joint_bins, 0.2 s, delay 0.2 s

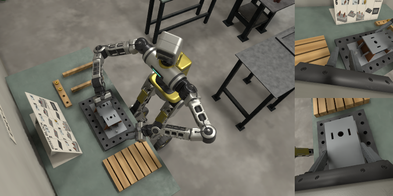R joints 59 42 -62 104 -92 66 -30, 454 -56 92, 8 63 -77, 99 -13 0, 90. L joints 110 69 -123 127 -123 27 38, 468 174 142, 61 -50 -61, -63 -78 0, 30. Torso joints 409. Base. Camera 909 612 1658, -40 -32 -86, -76 63 12

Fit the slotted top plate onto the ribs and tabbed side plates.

126 129 128 129 126 125 127 184 128 128 128 128 128 128 128 69 128 128 128 128
